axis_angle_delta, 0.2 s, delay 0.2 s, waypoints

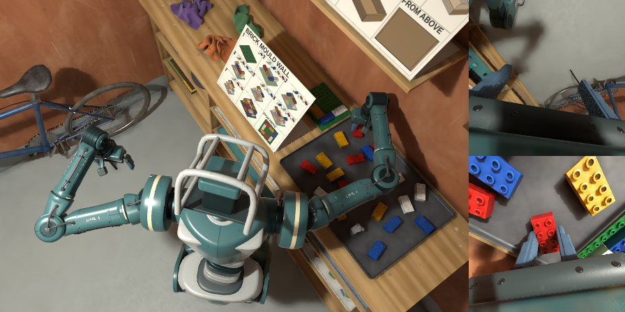R 515 -483 25, 1 1 -100, 1 100 1, 31. L 200 424 117, 0 0 -100, 0 100 0, 110. Base. Camera -269 -72 1320, 42 5 -91, 13 -99 0

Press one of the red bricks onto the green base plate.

right position: 0.0 0.0 0.2; gripper: 2.3
left rotation: 0.03 0.98 0.21 0.2
base: 0.0 0.0 0.0
